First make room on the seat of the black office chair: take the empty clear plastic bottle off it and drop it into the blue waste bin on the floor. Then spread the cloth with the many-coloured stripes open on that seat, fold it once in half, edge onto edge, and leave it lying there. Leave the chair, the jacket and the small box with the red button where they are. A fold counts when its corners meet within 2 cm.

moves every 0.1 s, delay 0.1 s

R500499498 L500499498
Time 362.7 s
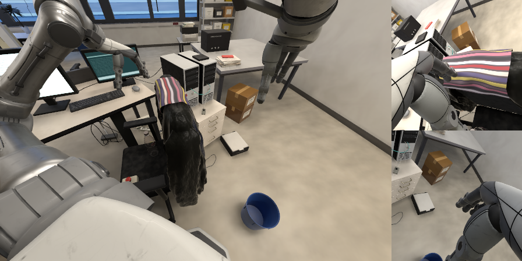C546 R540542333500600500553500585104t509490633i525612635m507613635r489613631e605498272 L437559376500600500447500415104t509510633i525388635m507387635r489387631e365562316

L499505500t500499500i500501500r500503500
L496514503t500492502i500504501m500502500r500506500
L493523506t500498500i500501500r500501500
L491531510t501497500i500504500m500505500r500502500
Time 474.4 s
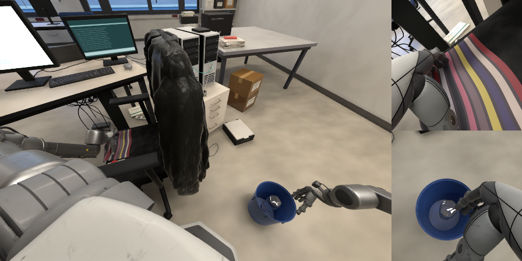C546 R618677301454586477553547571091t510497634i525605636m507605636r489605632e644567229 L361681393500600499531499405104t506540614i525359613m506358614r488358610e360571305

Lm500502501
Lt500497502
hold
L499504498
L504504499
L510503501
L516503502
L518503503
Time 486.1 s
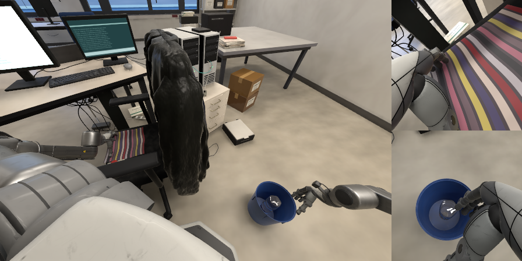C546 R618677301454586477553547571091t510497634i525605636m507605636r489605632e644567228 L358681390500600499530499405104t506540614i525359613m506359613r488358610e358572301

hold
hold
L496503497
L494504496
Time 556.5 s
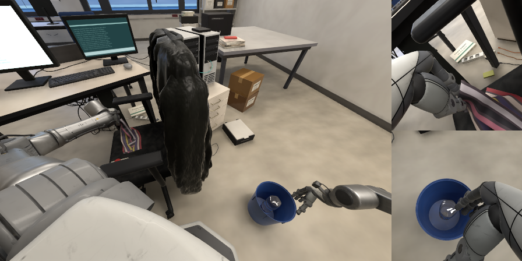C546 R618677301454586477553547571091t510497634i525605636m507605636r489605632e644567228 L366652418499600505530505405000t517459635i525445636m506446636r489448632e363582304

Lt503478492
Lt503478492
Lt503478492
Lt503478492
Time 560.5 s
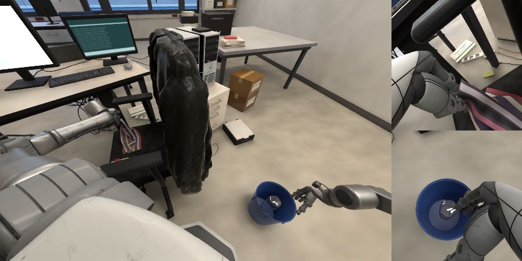C546 R618677301454586477553547571091t510497634i525605636m507605636r489605632e644567228 L366652418499600505530505405000t517459635i525445636m506446636r489448632e363582304

Lt503478492
Lt503478492
Lt503478492
Lt503478492
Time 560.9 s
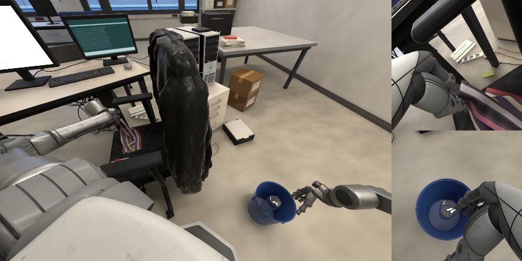C546 R618677301454586477553547571091t510497634i525605636m507605636r489605632e644567228 L366652418499600505530505405000t517459635i525445636m506446636r489448632e363582304

Lt503478492
Lt503478492
Lt503478492
Lt503478492
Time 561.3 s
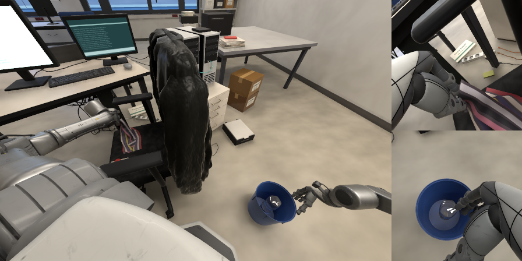C546 R618677301454586477553547571091t510497634i525605636m507605636r489605632e644567228 L366652418499600505530505405000t517459635i525445636m506446636r489448632e363582304

Lt503478492
Lt503478492
Lt503478492
Lt503478492
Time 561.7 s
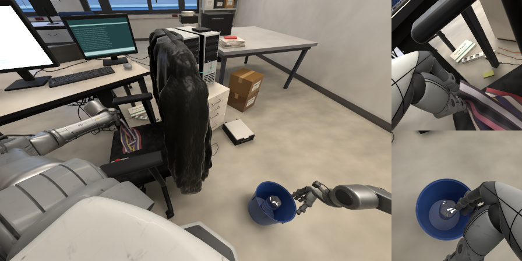C546 R618677301454586477553547571091t510497634i525605636m507605636r489605632e644567228 L366652418499600505530505405000t517459635i525445636m506446636r489448632e363582304

Lt503478492
Lt503478492
Lt503478492
Lt503478492
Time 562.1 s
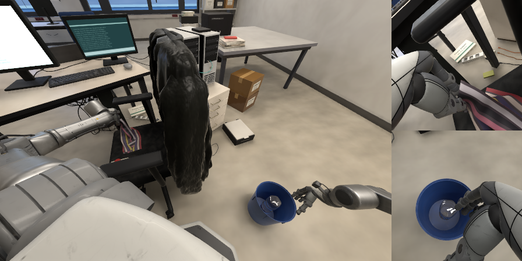C546 R618677301454586477553547571091t510497634i525605636m507605636r489605632e644567228 L366652418499600505530505405000t517459635i525445636m506446636r489448632e363582304

Lt503478492
Lt503478492
Lt503478492
Lt503478492
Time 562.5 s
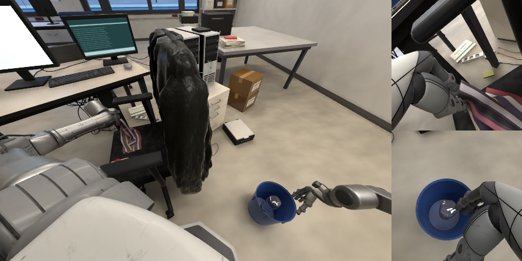C546 R618677301454586477553547571091t510497634i525605636m507605636r489605632e644567228 L366652418499600505530505405000t517459635i525445636m506446636r489448632e363582304

Lt503478492
Lt503478492
Lt503478492
Lt503478492
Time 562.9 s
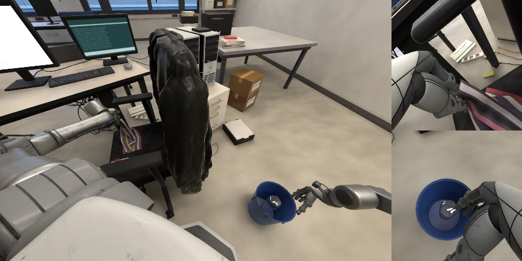C546 R618677301454586477553547571091t510497634i525605636m507605636r489605632e644567228 L366652418499600505530505405000t517459635i525445636m506446636r489448632e363582304

Lt503478492
Lt503478492
Lt503478492
Lt503478492
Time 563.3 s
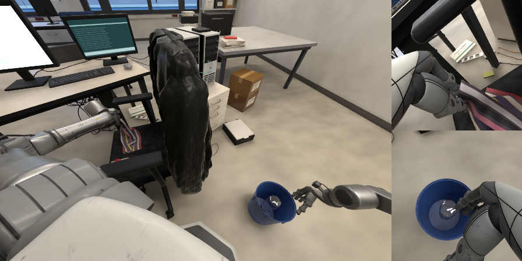C546 R618677301454586477553547571091t510497634i525605636m507605636r489605632e644567228 L366652418499600505530505405000t517459635i525445636m506446636r489448632e363582304

Lt503478492
Lt503478492
Lt503478492
L499498498502500496500t503478492
L497498497503500491500t503478492
